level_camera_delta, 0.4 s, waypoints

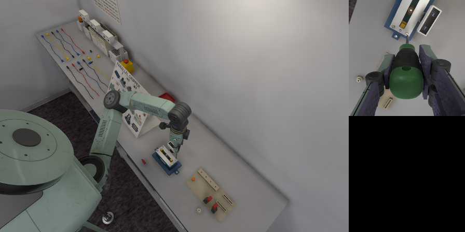R 39 843 451, 0 100 0, 35 0 94, 31. Base. Camera 1094, 2 81 59, 100 -3 0

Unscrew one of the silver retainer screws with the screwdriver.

R501517499500500501470 B500500500
